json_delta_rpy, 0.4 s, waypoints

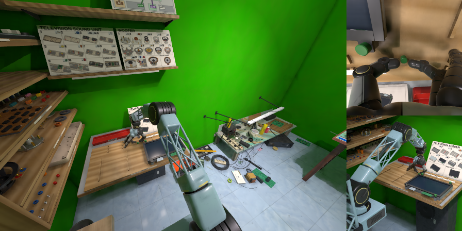R 891 157 28, 0 9 -100, 1 100 9, 19, tips 0 -22 158, 30 114 165, 0 20 160, -30 114 165. Base. Camera 22 167 838, 77 -34 -54, -40 -91 0

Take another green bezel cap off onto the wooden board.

{"arm": {"position": {"x": -1.2, "y": -0.4, "z": 3.8}, "grip": 0.13, "thumb": {"thumb_x": 0.0, "thumb_y": 0.0, "thumb_z": 0.3}, "index": {"index_x": 0.0, "index_y": 10.8, "index_z": -7.7}, "middle": {"middle_x": 0.0, "middle_y": 0.3, "middle_z": 0.3}, "ring": {"ring_x": 0.0, "ring_y": 10.0, "ring_z": -7.5}}, "base": {"forward": -0.1, "left": 0.0, "turn_left": 0.0}}
